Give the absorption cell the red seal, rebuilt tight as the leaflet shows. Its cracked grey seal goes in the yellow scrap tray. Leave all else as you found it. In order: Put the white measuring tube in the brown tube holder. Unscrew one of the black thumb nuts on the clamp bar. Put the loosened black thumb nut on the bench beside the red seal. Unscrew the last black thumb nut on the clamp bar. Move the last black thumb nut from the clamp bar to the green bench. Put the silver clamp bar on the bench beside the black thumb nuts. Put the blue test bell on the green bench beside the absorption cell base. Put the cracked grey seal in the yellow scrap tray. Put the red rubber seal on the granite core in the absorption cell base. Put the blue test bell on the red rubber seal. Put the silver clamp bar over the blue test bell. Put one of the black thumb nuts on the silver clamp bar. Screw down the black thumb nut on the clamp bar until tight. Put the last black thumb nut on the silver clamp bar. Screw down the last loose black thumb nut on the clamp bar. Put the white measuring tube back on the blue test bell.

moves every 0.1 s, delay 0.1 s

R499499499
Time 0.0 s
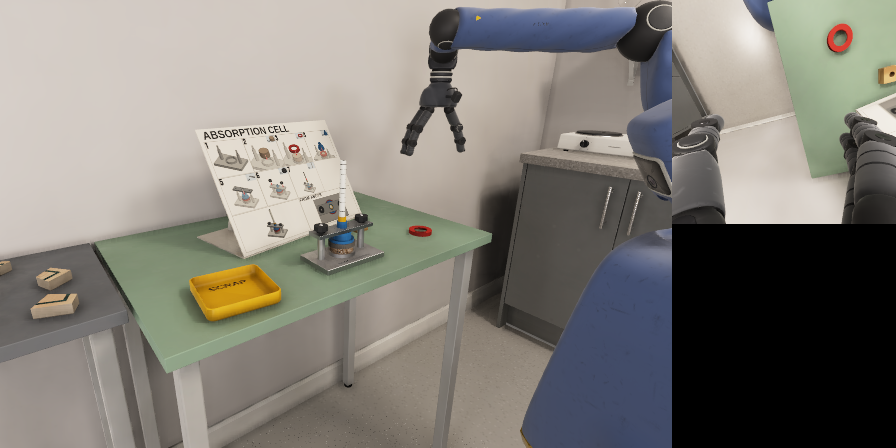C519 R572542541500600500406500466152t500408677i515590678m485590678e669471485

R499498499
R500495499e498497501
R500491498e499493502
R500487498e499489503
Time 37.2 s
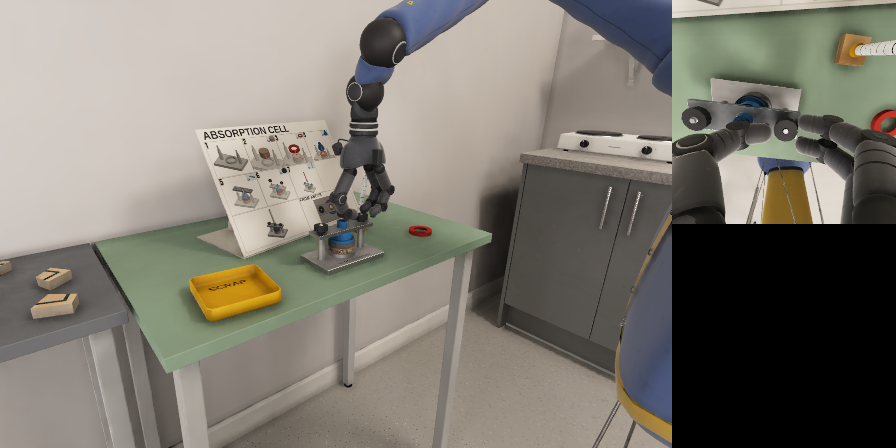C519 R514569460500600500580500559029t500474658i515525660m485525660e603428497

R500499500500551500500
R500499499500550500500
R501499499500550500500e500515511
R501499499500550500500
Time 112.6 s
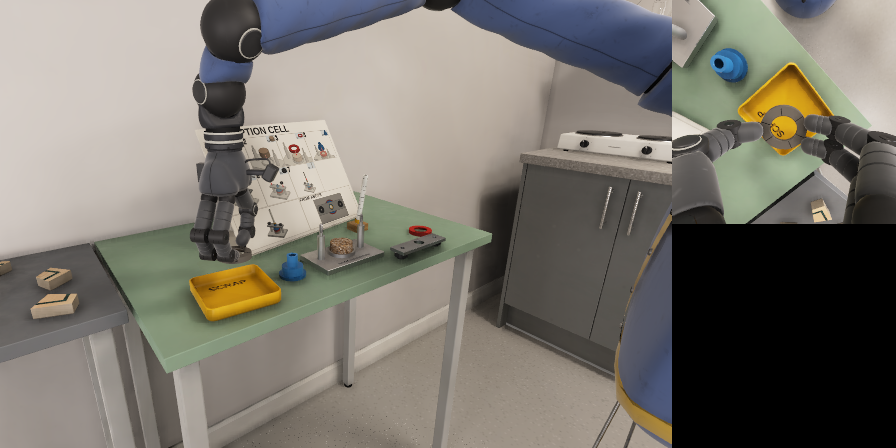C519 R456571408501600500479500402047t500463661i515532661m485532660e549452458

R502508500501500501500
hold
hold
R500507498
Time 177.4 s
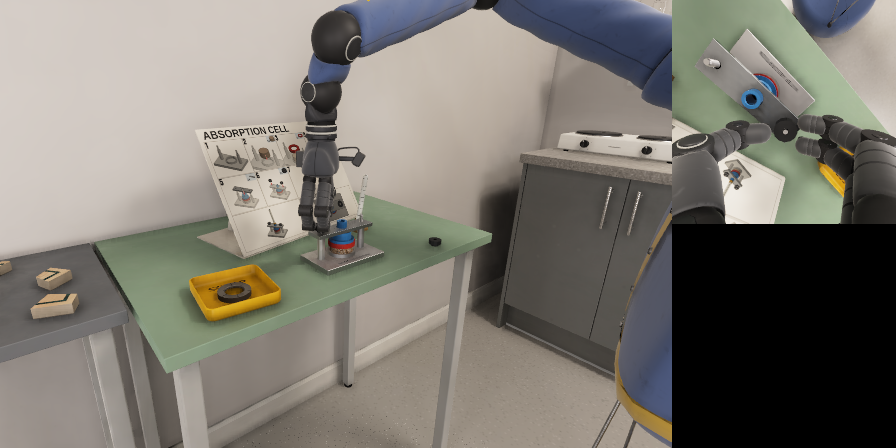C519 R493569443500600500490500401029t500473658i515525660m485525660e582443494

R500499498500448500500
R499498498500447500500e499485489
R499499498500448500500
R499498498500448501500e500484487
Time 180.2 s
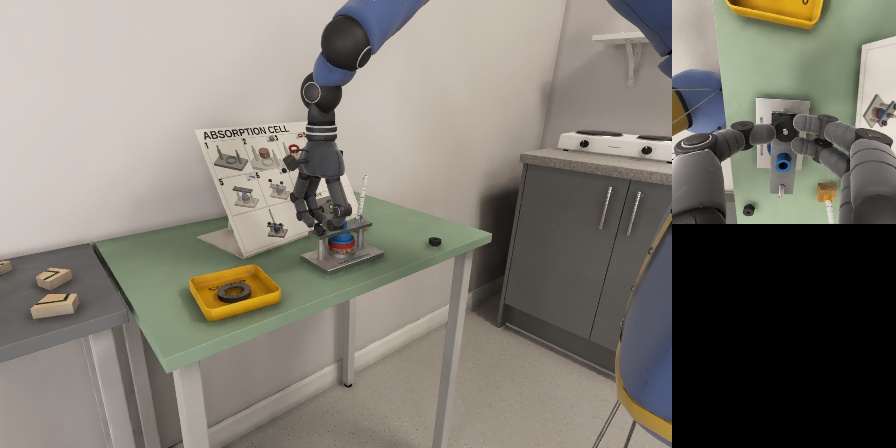C519 R493569442500600500443500582019t500479657i515520660m485520660e580412460

R500499498500554500500t500518490i500483491m500483491
R500499498500555500500t500519488i500482490m500482490
R500500499500555500500e499519522
R500500499500555500500
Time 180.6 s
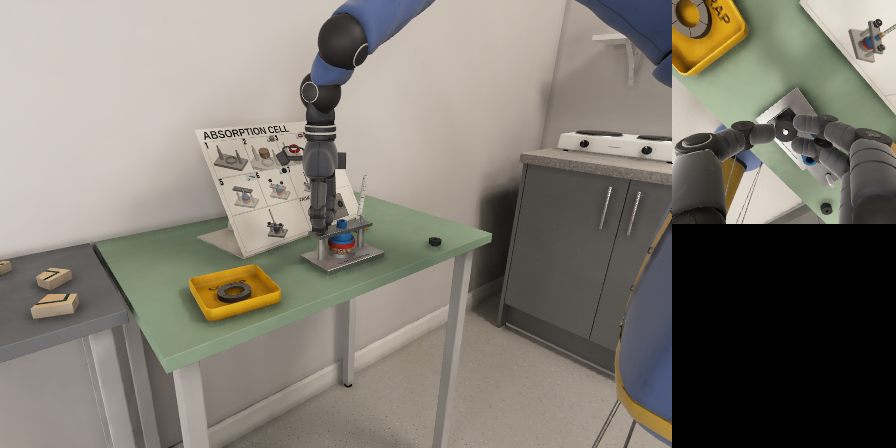C519 R493569442500600500515500599018t500479658i515520660m485520660e581419471

R500500499501555500500
R500500499500554500500
R500500499500553500500e498520518
R500500499500552500500
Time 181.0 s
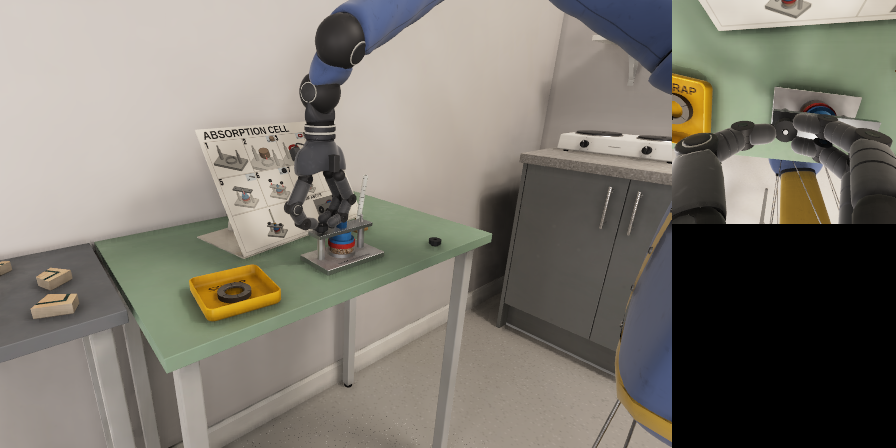C519 R493569442500600500580500560018t500479658i515520660m485520660e582426480

R500500499501553500500
R501500499500552500500e498520515
R501500499500552500500
R501500498500552500500
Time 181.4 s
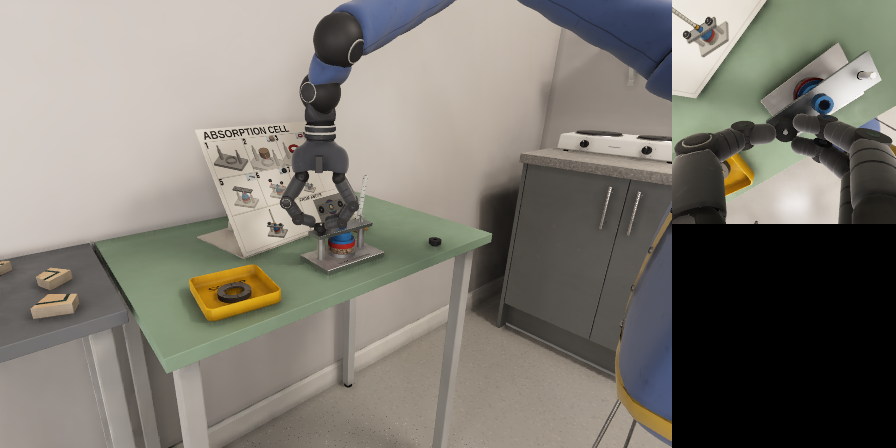C519 R493569443500600500599500489018t500479658i515520660m485520660e582433486

R501500498500552500500e498520514
R501500498500552500500
R501500498500552500500e498519512
R501500498499552500500
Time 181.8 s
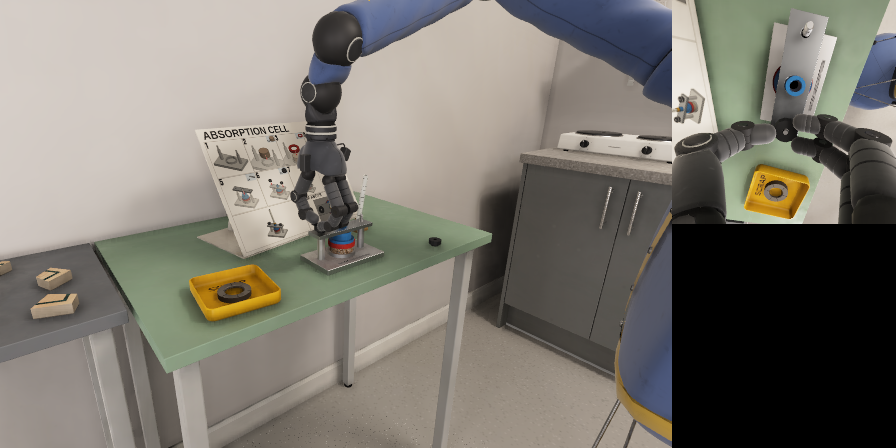C519 R493569443500600500572501431018t500479658i515520660m485520660e582440492

R501500498499553500500e499518511
R502500498500552499500
R502500498500552499500
R502500498500552500500e499519510
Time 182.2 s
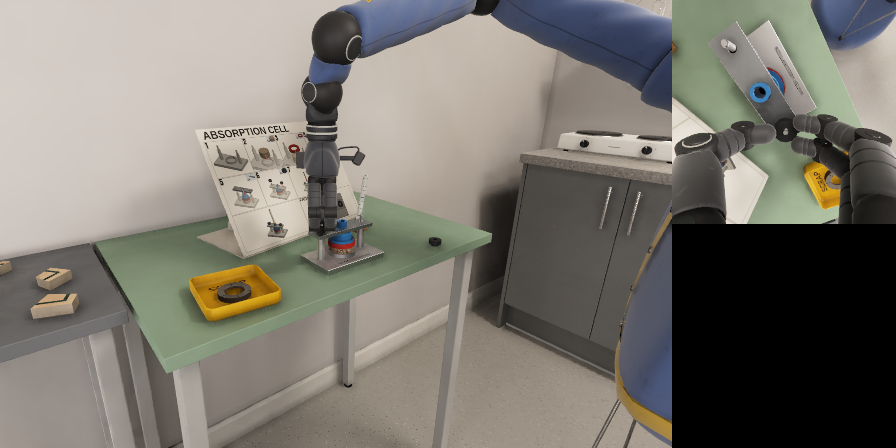C519 R493569443500600500497500400018t500479658i515520660m485520660e582447496

R502500498500552500500
R501500498500552500500e498517508
R501500498500552500500
R501500498500552500500e498516507
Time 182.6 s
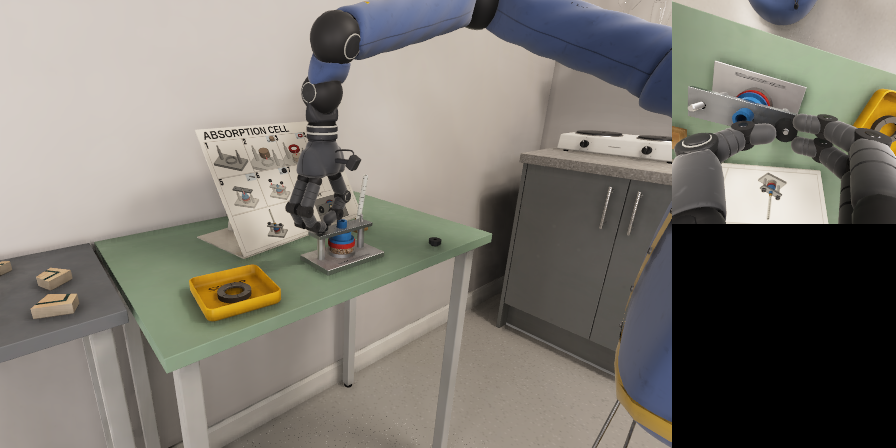C519 R494569443500600500430500429018t500479658i515520660m485520660e582454500

R501500498500551500500
R501500498500549500500t500515491i500485492m500485492e498515505
R501500498500533500500t500506497i500494497m500494497e499506502
R501500499500511500500t500499500i500501500m500501500e500494497
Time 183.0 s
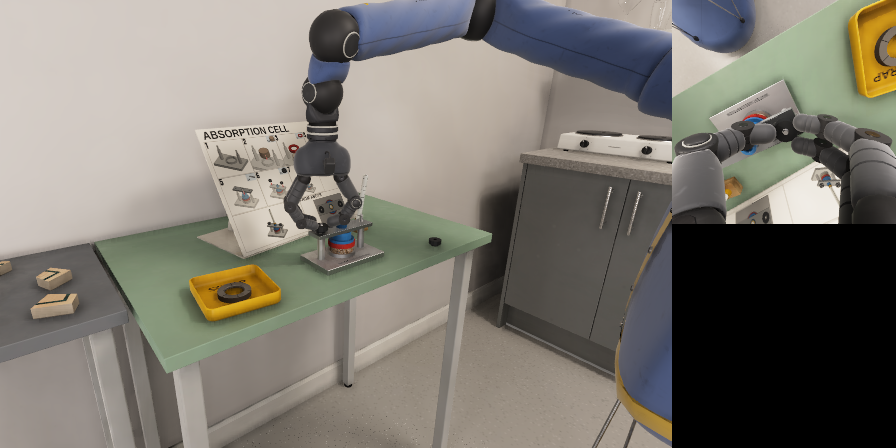C519 R494569443500600500400500494018t500479657i515520660m485520660e581459502

R501500499500484500500t500498500i500502500m500502500e501482492
R501499500500465500500t500496500i500504500m500504500
R500498500500455500500t500495500i500505500m500504500e502483492
R499498500500452500500t500496500
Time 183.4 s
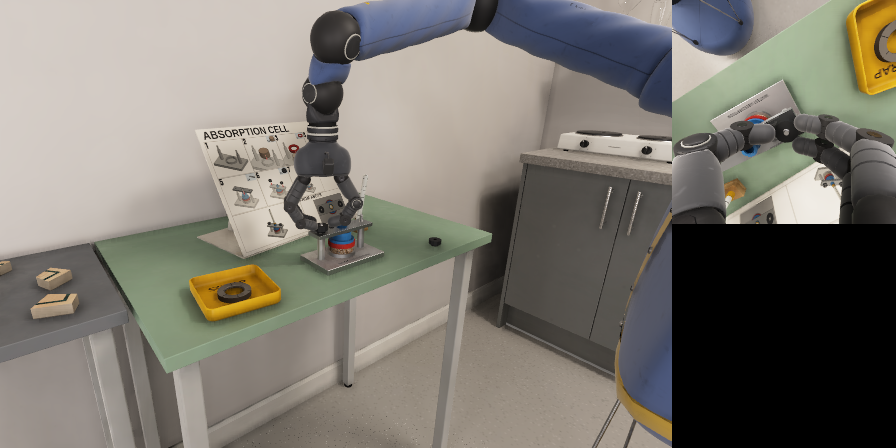C519 R494570443500600500402500481022t500477657i515521660m485522660e582453500

R499497499500450500500t500498501i500502500e500486492
R499499499500449500500
R499499499500450500500e500486491
R500499499500452500500e500492495
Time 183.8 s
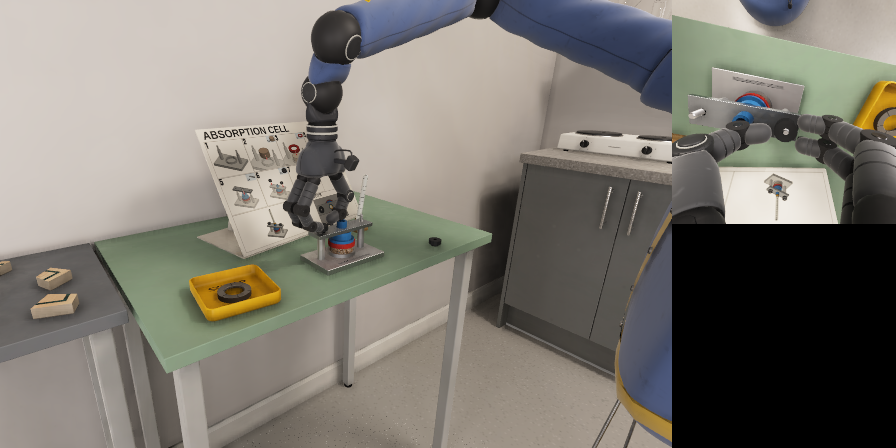C519 R494569443500600500438500422029t500474658i515525660m485525660e582447496

R499498499500454500500
R500499499500454500500
R499499498500451500500
R499499498500449500500e499487490
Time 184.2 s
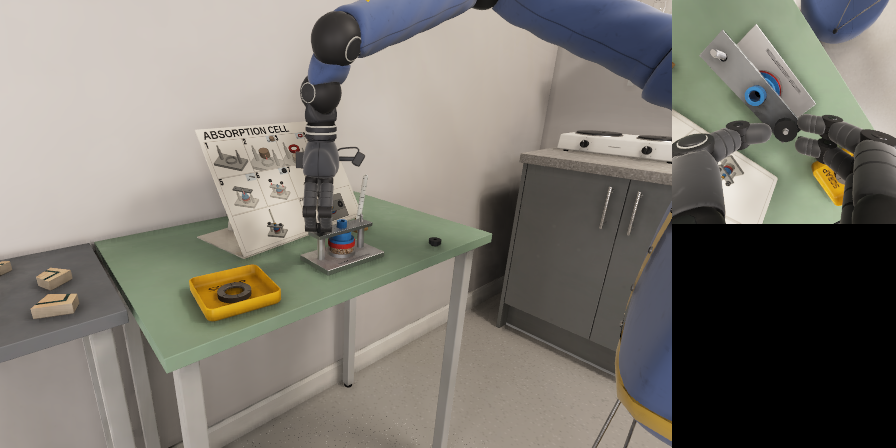C519 R493570443501600500501500400029t500474658i515525660m485525660e582443494

R499499498500448500500
R499498498500448501500e500484487
R500499498500448501500
R500498499500448500500
